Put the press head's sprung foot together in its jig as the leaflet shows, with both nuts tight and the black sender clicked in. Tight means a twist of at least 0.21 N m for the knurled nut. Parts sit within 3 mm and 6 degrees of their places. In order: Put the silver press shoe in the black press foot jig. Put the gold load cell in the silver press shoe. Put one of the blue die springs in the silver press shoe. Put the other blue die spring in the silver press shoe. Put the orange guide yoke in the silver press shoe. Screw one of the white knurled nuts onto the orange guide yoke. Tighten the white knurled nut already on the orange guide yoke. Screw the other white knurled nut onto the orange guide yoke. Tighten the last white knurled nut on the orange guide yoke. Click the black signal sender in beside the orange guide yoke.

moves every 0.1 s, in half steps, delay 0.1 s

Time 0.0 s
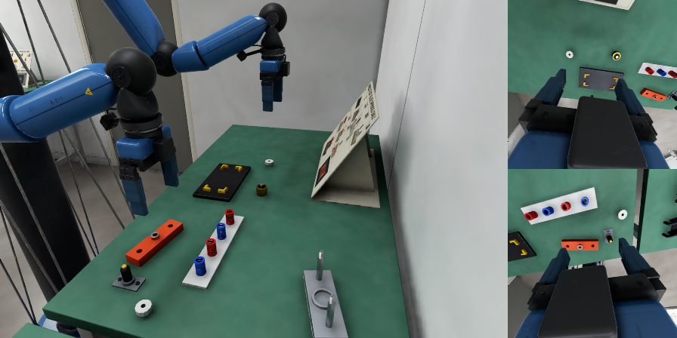C528 R447583380500600500468500405094e370543387 L509568481500600500468500405094e433533487

hold
B502502506
B509506520
B516512537
B522516551
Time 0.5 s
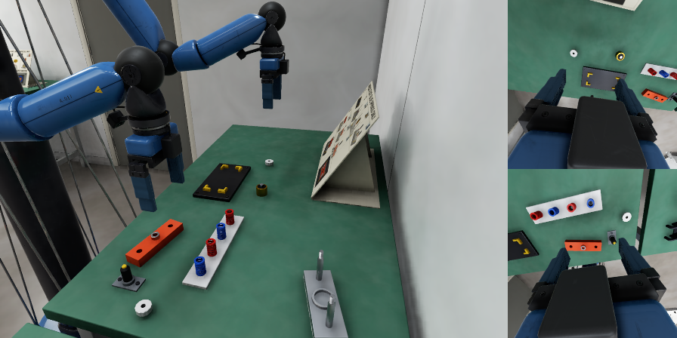C528 R452582384500600500472501404094e374543388 L509567488501600500472501404094e433533490

B524518557
B524518556
B521516549
B514511534
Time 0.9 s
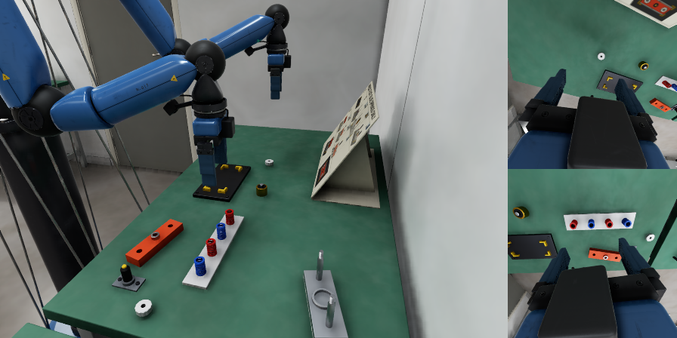C528 R475583408499600500489500401094e395543397 L514569520500600500489500401094e437533507

B505504516
hold
hold
hold
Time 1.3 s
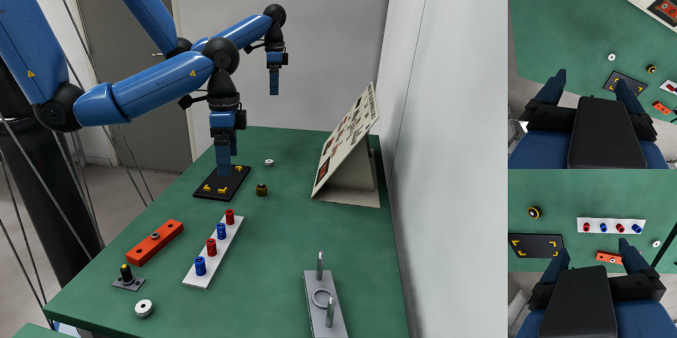C528 R479582414500600500493500400094e402543401 L512568528500600500493500400094e437533514

hold
hold
hold
hold
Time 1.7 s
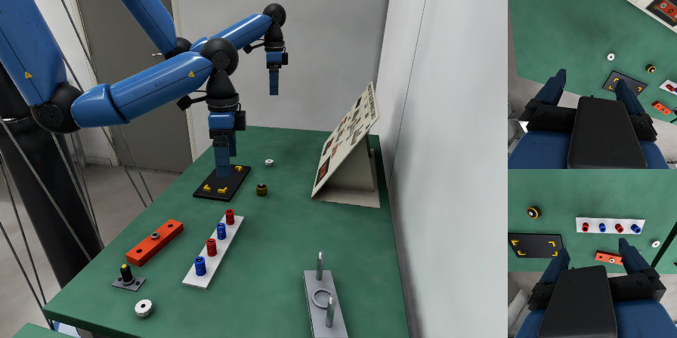C528 R479583414500600500493500400094e402543401 L512568527500600500493500400094e437533513

hold
hold
R507498488500492500500
R518498477500484500500
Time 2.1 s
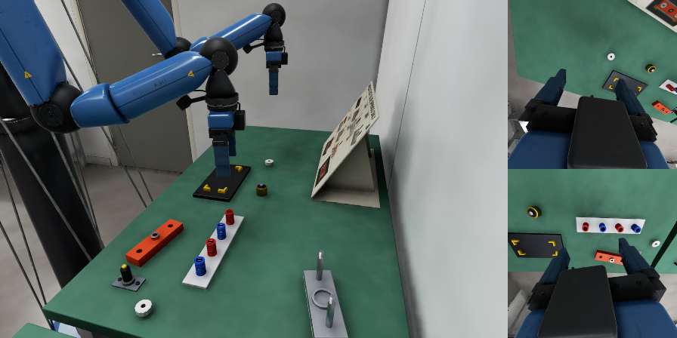C528 R479582413500600500494500400094e402543401 L512568527500600500493500400094e437533514

R529498467500476500500
R534498460500468500500
R534496456500464500500
R534494454500464500500
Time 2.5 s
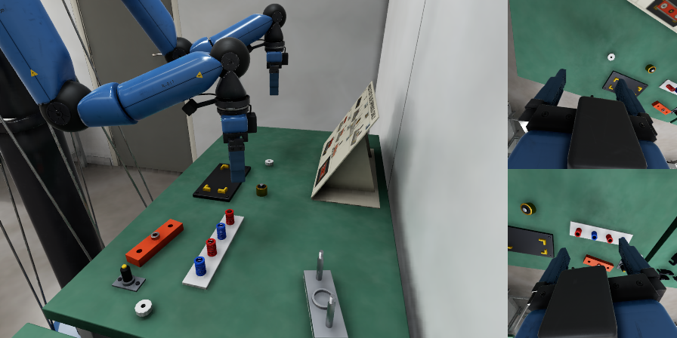C528 R484582407500600500511500401094e407542400 L512568527500600500493500400094e437533514

R534494454498464499500
R534496456498464499500
R534496456500466500500
R534494456500466500500
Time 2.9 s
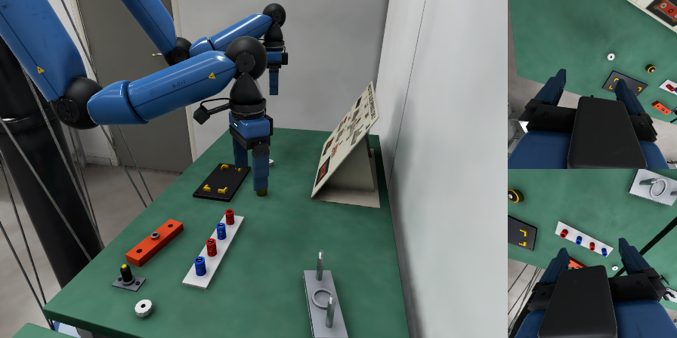C528 R492581396500600500539500408094e414540398 L512568527500600500493500400094e437533514

R534492456500464500500
R534492454498464499500
R535494452499464497500
R537494453501464498500
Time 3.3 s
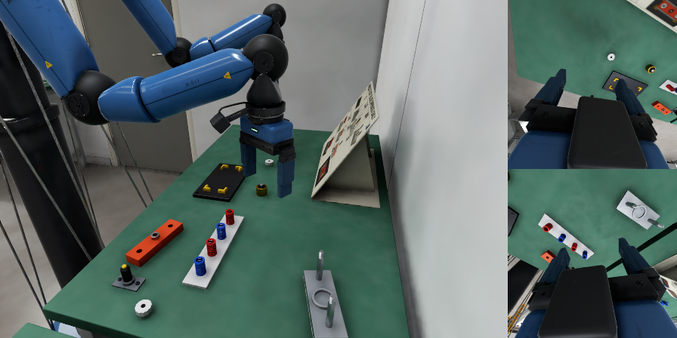C528 R500580386499600500562500422094e422537395 L512568527500600500493500400094e437533514

R537494453500466500500
R536494454498466499500
R534496456498464499500
R532496455500464500500
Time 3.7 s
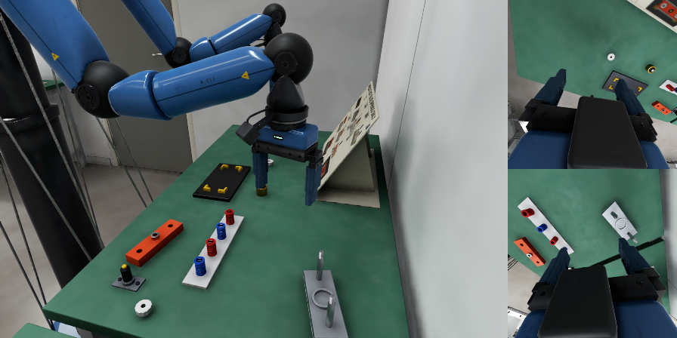C528 R509579375500600500583500445094e431533390 L512568527500600500493500400094e437533514

R532494455500466500500
R534494454500466500500
R534498454501464498500
R533500453499466497500
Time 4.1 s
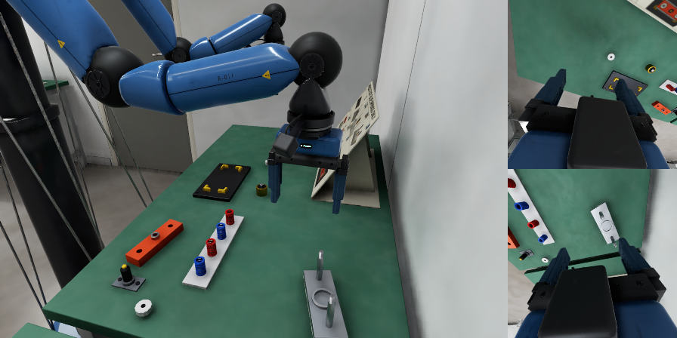C528 R517578364499600501595501469094e439526385 L512568527500600500493500400094e437533514

R528498458498470499500
R524496462500474500500
R520494472500478500500
R516494478499484497500
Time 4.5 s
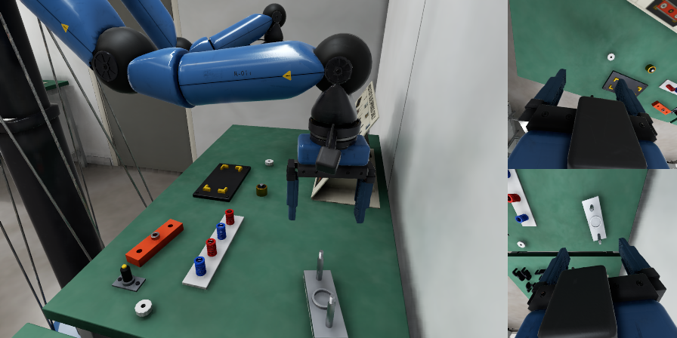C528 R523578355499600501600501492094e447519380 L512568527500600500493500400094e437533514

R507498488499492497500
hold
hold
hold
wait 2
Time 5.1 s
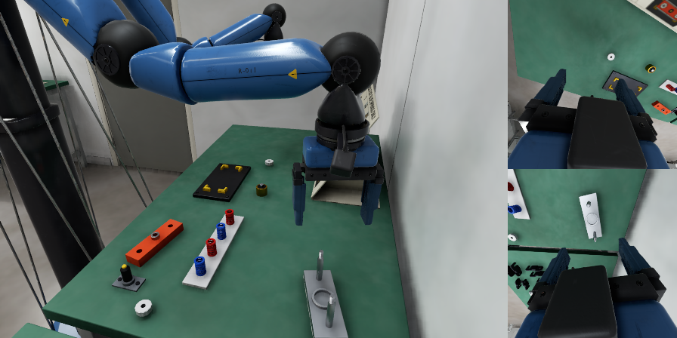C528 R525578353500600500600500497094e449517378 L512568527500600500493500400094e437533514

R501498503
hold
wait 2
R500504500 L498502499
R500512500e503510499 L500512500e500512500
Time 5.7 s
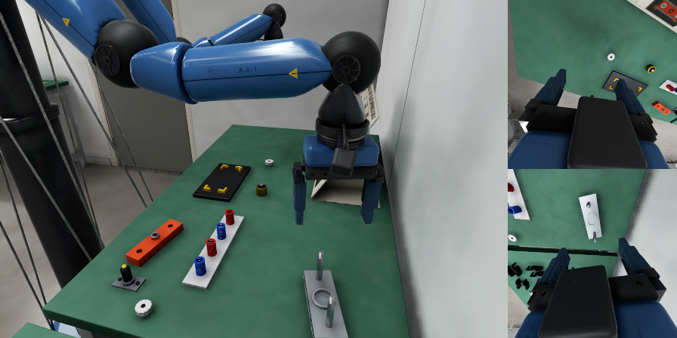C528 R525578354500600500600500497094e449517378 L512568527500600500493500400094e437533514

R498524499e503526499 L500524500e500528500
R498538499e501536498 L500536500e500538500
R500548500e503538499 L500546500e498540499
R500546500e503538499 L500548500e498540499
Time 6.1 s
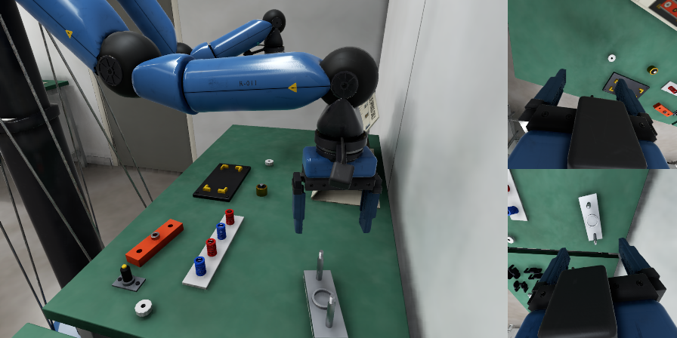C528 R525583354500600500600500497094e449522378 L512574527500600500493500400094e437538514

R500540500500500500500e502538501 L500542500e500540500
R500536500e502538501 L500536500e500540500
R500536500e500540500 L497536501e500540500
R500538500e500540500 L497538501e500540500
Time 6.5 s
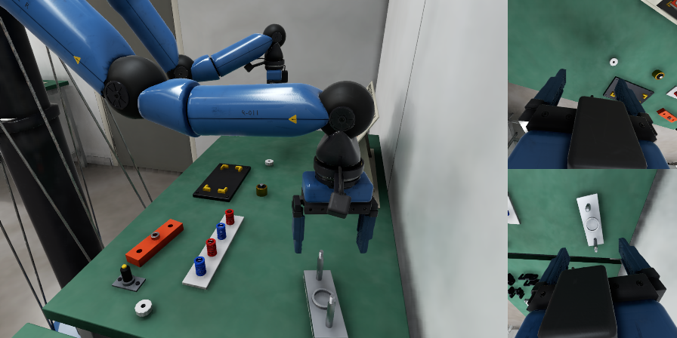C528 R525593354500600500600500497094e449530378 L512584527500600500493500400094e437547514

R500540500e500540500 L500542500e500540500
R500540500e500540500 L500540500e500540500
R500538500e500540500 L500538500e500540500
R500536500e500540500 L500536500e500540500
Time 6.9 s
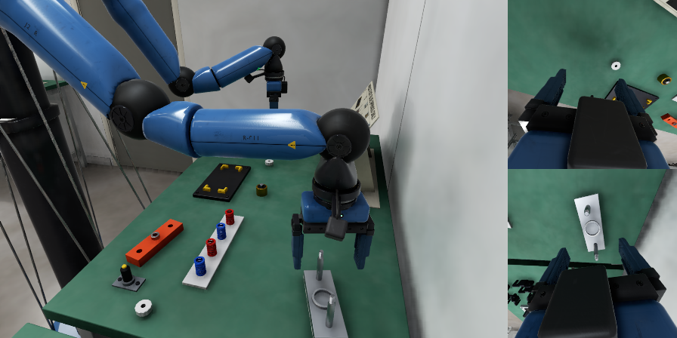C528 R525602354500600500600500497094e449539378 L512593527500600500493500400094e437556514

R498540499e500540500 L500538500e500540500
R498536499e500540500 L500536500e500540500
R500528500e500540500 L498528499e502538501
R500514500 L500512500
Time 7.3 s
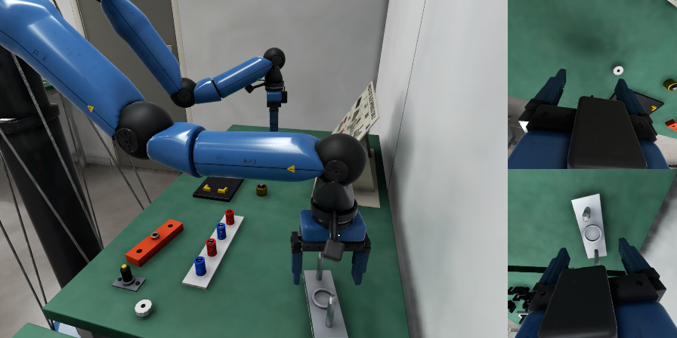C528 R525611353500600500600500497094e449548378 L512601527500600500493500400094e437565514

L500502500
hold
hold
hold
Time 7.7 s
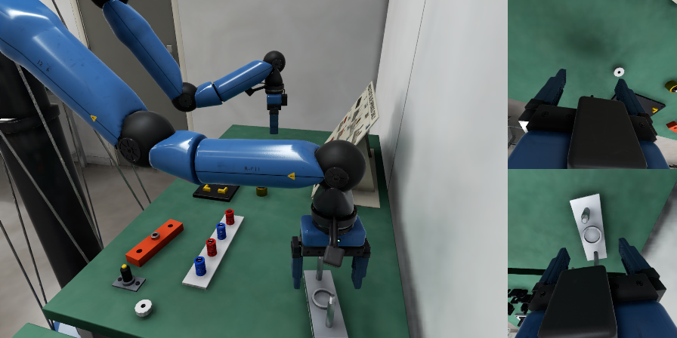C528 R525613353500600500600500497094e449551378 L512603527500600500493500400094e437568514

R500502500500500500484
R501510503
R501518503
R501526503
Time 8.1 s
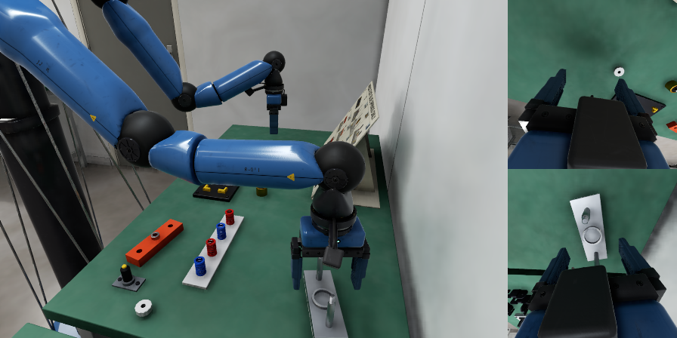C528 R525614354500600500600500497094e449551378 L512603527500600500493500400094e437568514

R501532503500498500500
R502536505
R501536503
R500538500
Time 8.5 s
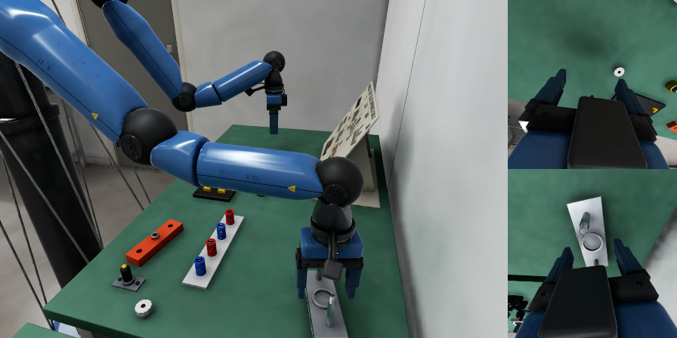C528 R525621354500600500600500498078e450550378 L512603527500600500493500400094e437568514

R500536500498500499500
R500528500
R501518498
hold
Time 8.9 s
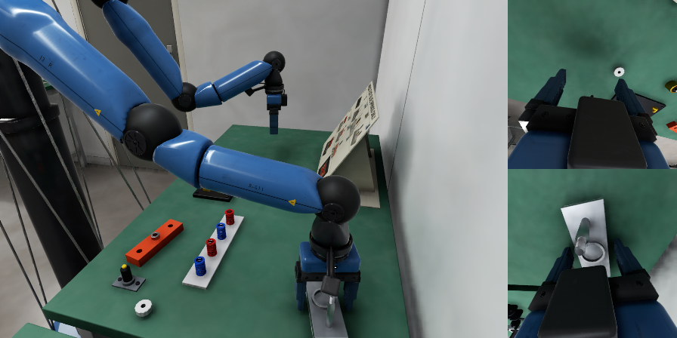C528 R526628355500600500600500498078e452548378 L512603527500600500493500400094e437568514

hold
hold
R499500502500500500460
R499500502500500500460
R500500500500500500460
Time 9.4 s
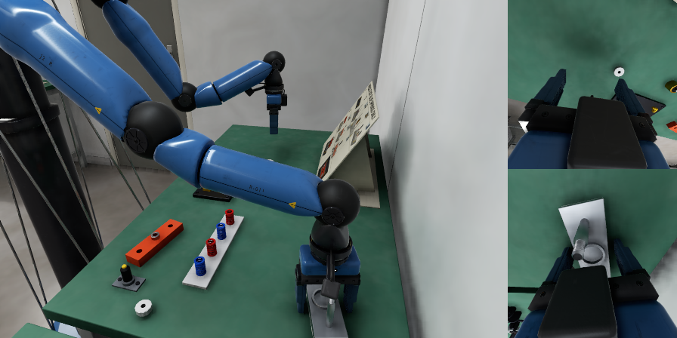C528 R526629354500600500600500498078e453547378 L512603527500600500493500400094e437568514

hold
R498498499500500500460
R500498500500500500460
R500498500500500500490
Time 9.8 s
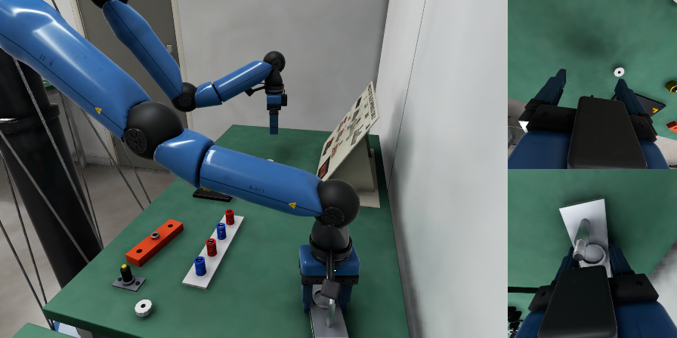C528 R526629354500600500600500498056e453547378 L512603527500600500493500400094e437568514

R500498500500500500490
R500498500500500500490
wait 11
R500494500 L500496500
R500484500e498492499 L500486500e502490501
R500466500e500474500 L499470502e500472500
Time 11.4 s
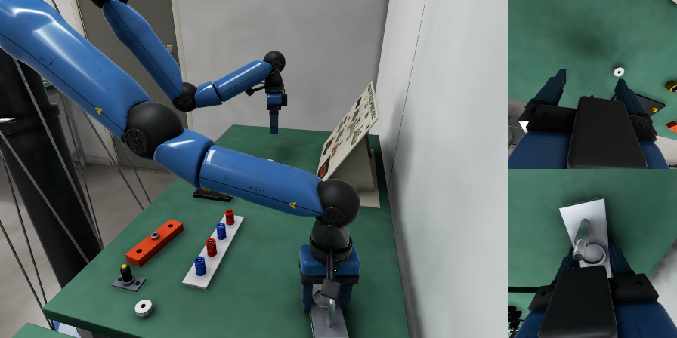C528 R526629354500600499600500498056e453547378 L512603527500600500493500400094e437568514

R498452499e498462499 L497456501e500460500
R498440499e496464500 L497448501e502456501
R497442501e496466500 L497450501e502458501
R500450500e498462499 L497454501e500460500
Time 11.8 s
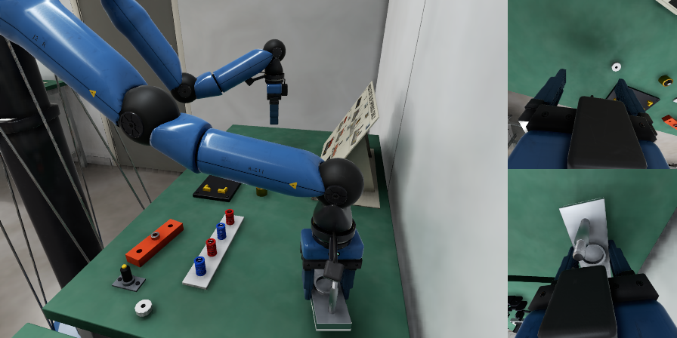C528 R526618354500600499600500498056e452541378 L512593527500600500493500400094e437560514

R500458500e500460500 L500460500e500460500
R500458500e501458498 L500464500e500460500
R500456500e500458500 L498460499e500460500
R500454500e500460500 L497458501e500460500
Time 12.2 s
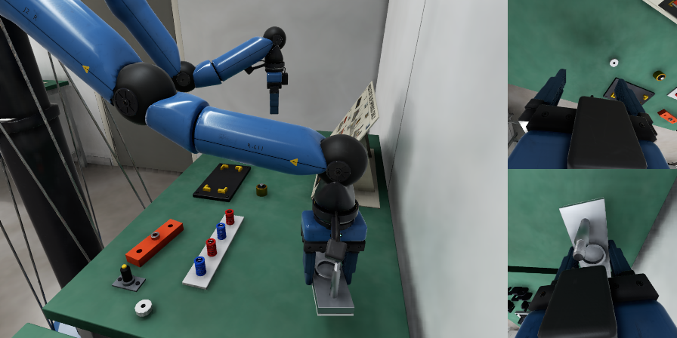C528 R526611354500600500600500498056e452532378 L512585527500600500493500400094e438551514

R497456501e500460500 L497460501e500460500
R497464501e503456499 L497468501e498460499
R499478502e505464498 L497482501e496472498
hold
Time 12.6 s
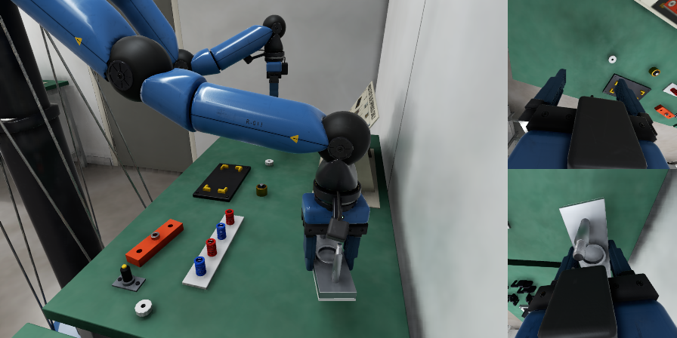C528 R526602354500600500600500498056e452522378 L512576527500600500493500400094e437542514

L500500500
R500496500
hold
hold
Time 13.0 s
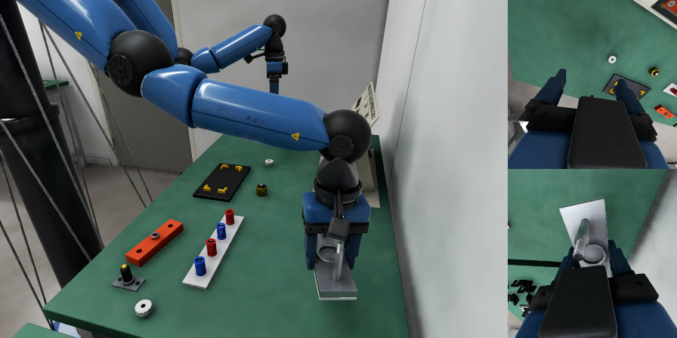C528 R526602354500600500600500498056e452520378 L512576527500600500493500400094e437541514

R492496514
R484496532500502500500
R477498551500504500500
R472498566500504500500
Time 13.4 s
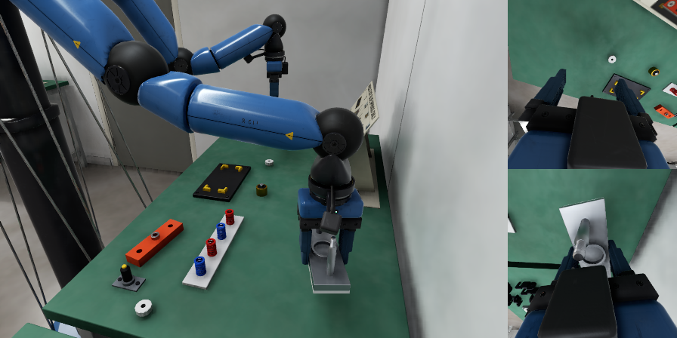C528 R524602357500600500600500497056e449524380 L512576527500600500493500400094e437541514

R466498570500504500500
R465498568500504500500
R466500566502504501500
R465500568502504501500
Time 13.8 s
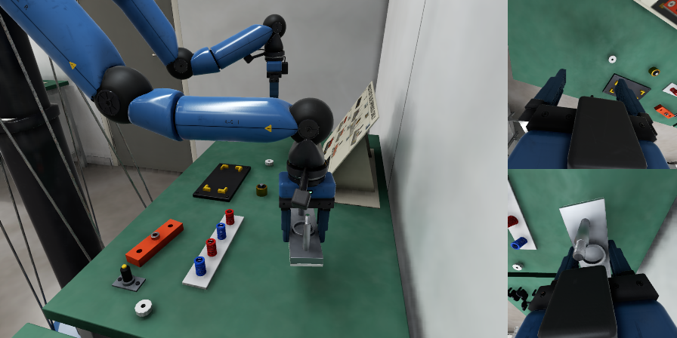C528 R516602374500600499600500494056e439535388 L512576527500600500493500400094e437541514

R467500569500504500500
R470500572500504500500
R470500572500504500500
R468502571500504500500
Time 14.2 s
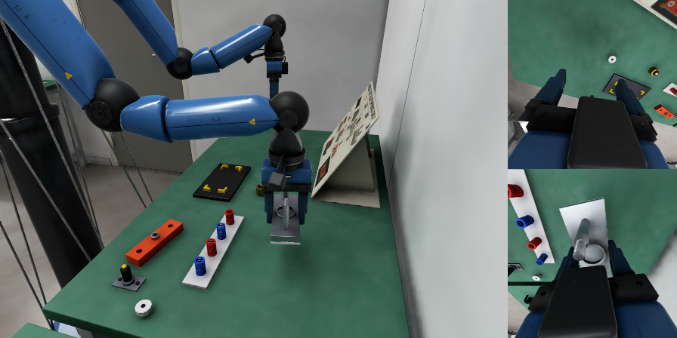C528 R509603390500600499600500490056e430541395 L512576527500600500493500400094e437541514

R466498570502504501500
R464494570502506501500
R466494566
R467498564500504500500
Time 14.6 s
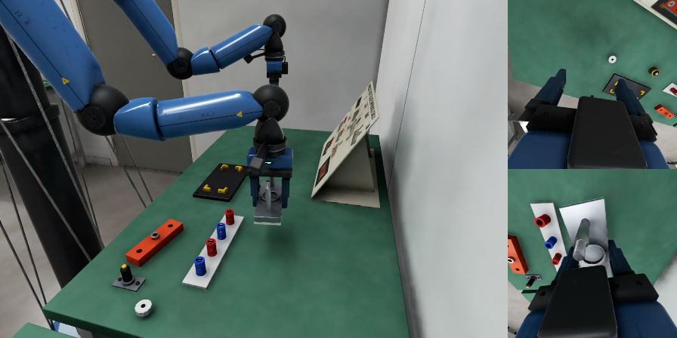C528 R502604405500600500599500486056e423544400 L512576527500600500493500400094e437541514

R466500566500504500500
R465500568500504500500
R466500566502504501500
R468500567502504501500
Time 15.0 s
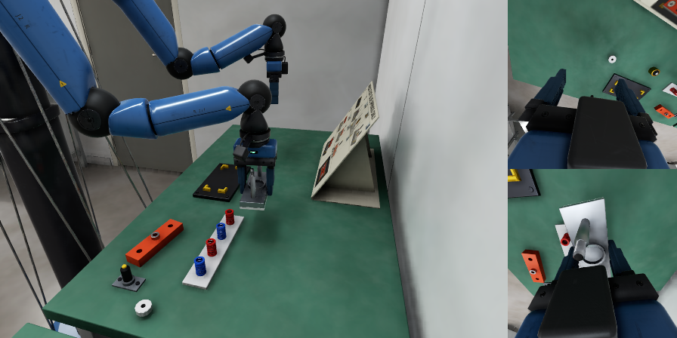C528 R495604418500600499599500484056e416547404 L512576527500600500493500400094e437541514

R468500567501504498500
R465498568501504498500
R467496569502504501500
R468496571502504501500
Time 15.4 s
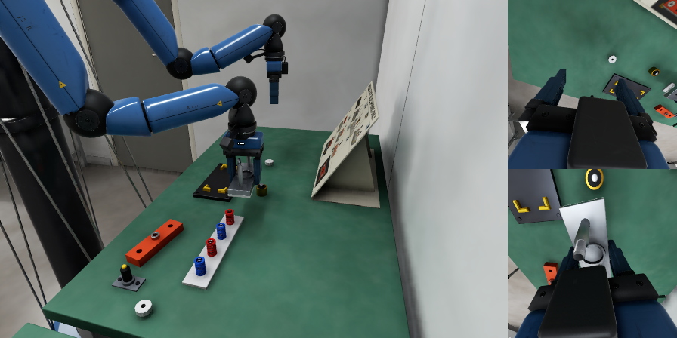C528 R488605433500600500598499481056e412548407 L512576527500600500493500400094e437541514

R469500569500504500500
R467500569500504500500
R468500567500504500500
R468500567502504501500
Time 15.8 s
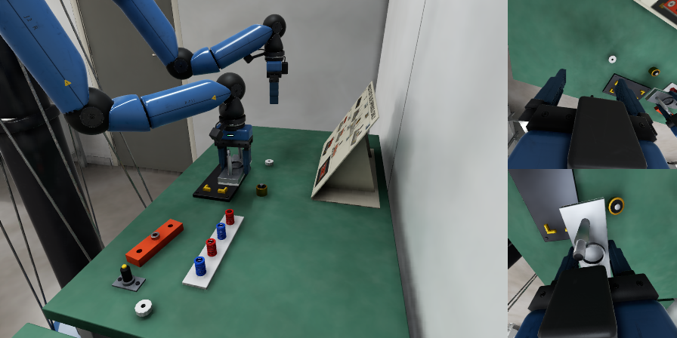C528 R480605451500600499597500477056e410548411 L512576527500600500493500400094e437541514

R468500567502504501500
R467500569500504500500
R468510567500504500500
R470524561502504501500
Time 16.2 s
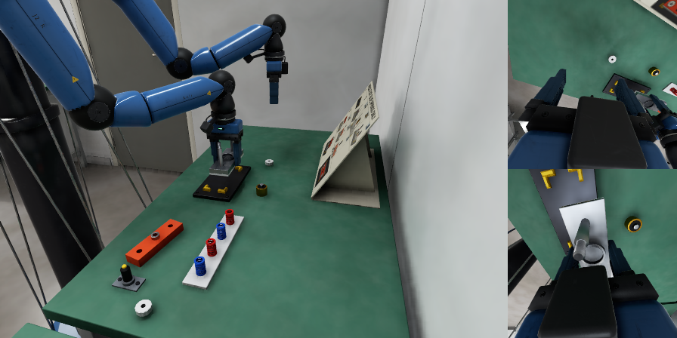C528 R473607466500600499596500474056e410547416 L512576527500600500493500400094e437541514

R479538545502504501500
R488544530
R493538517
R495524511
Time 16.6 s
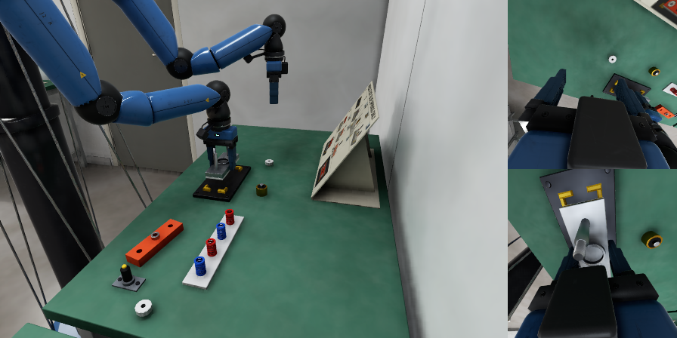C528 R468616475499600500596500471056e411546421 L512576527500600500493500400094e437541514

R498510506
hold
hold
hold
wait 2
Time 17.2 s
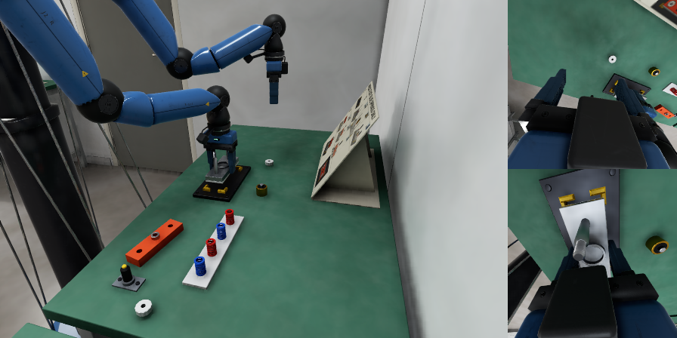C528 R468619476500600500596500471056e411545422 L512576527500600500493500400094e437541514

R498496499
hold
R498496499
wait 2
R499500502
R499502502
R498504504
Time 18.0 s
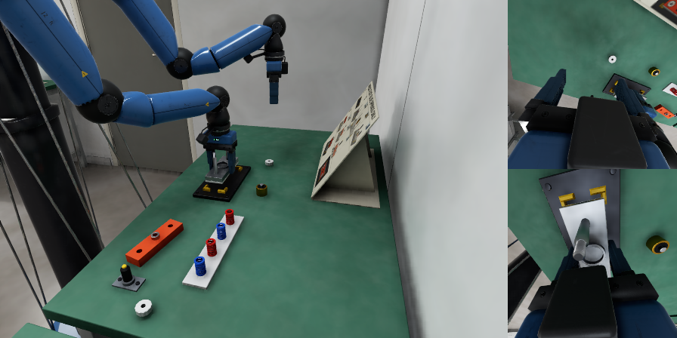C528 R468619476500600500596500471056e411545422 L512576527500600500493500400094e437541514

R498506504
R499506502
R499506502
R500508500
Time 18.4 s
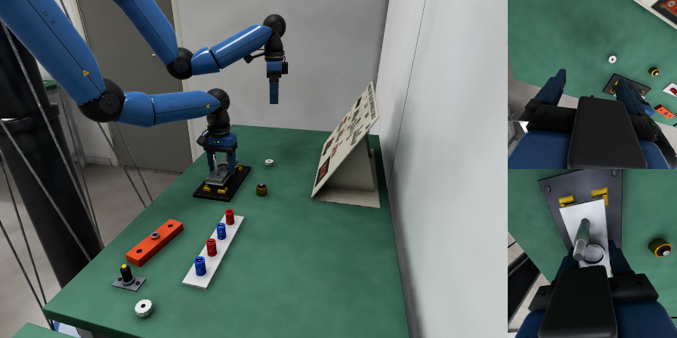C528 R468621477500600500596500471056e412545422 L512576527500600500493500400094e437541514

R500508500
R500510500
R499510502
R499506502
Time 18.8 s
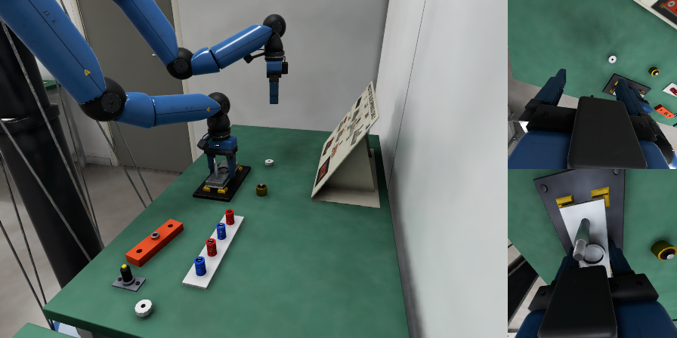C528 R468624477500600500596500471056e412544423 L512576527500600500493500400094e437541514

R497506501
R498504499
R498502499
R498500499
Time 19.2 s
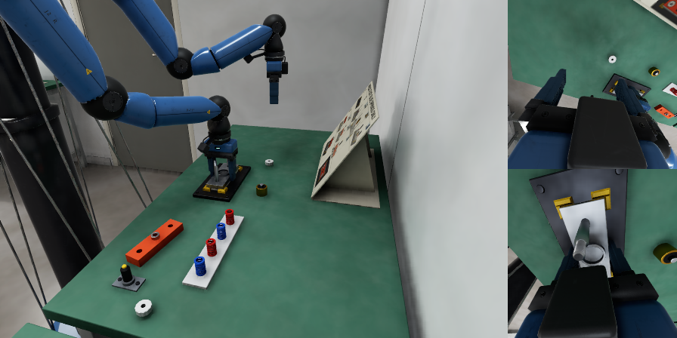C528 R468626477500600500596500472056e413544424 L512576527500600500493500400094e437541514

hold
hold
R498502499501500498520
hold
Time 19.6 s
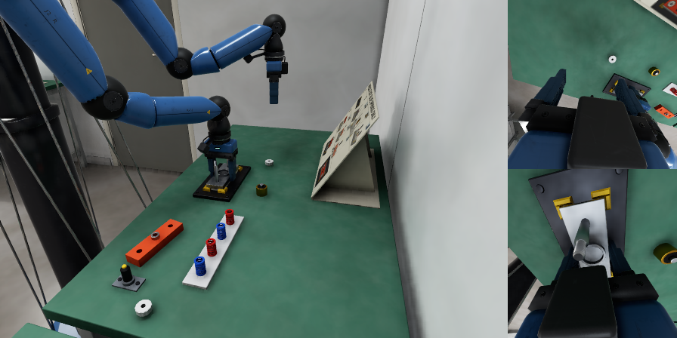C528 R468626477500600500596500472056e413544424 L512576527500600500493500400094e437541514

hold
hold
hold
hold
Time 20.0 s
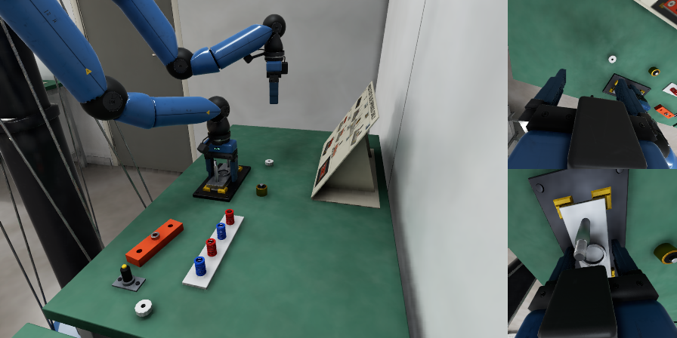C528 R468627477500600500596500472076e413544424 L512576527500600500493500400094e437541514

R500500500500500500500
hold
R500498500
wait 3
R500492500
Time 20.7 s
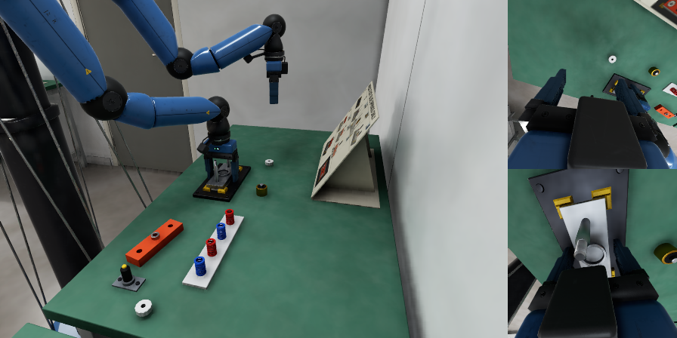C528 R468627477500600500596500472076e413544424 L512576527500600500493500400094e437541514

R502478501
R502464501
R499450497
R497444497
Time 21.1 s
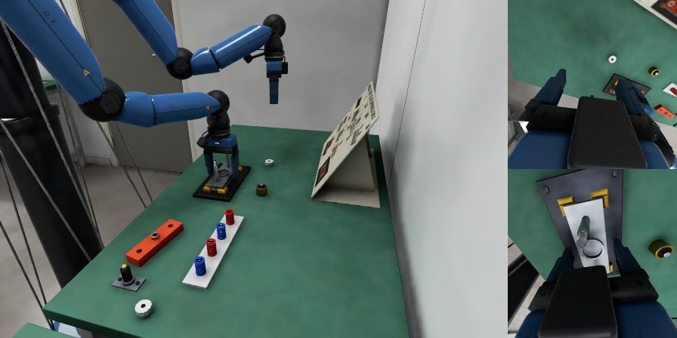C528 R468621477500600500596500472076e412545423 L512576527500600500493500400094e437541514

R499442497
R500440494
R502442486
R501450483
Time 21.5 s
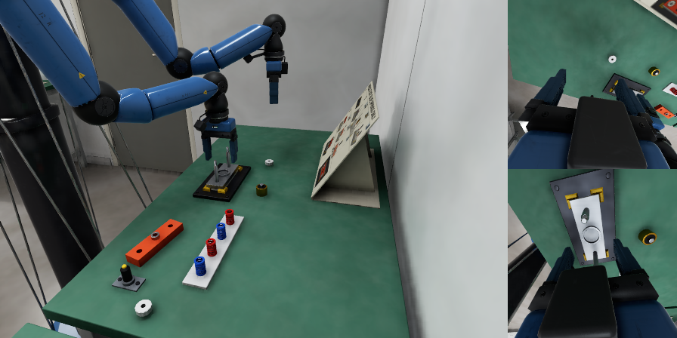C528 R468607476501600500596499472076e410546421 L512576527500600500493500400094e437541514

R501464487
R501480492
hold
R500498500
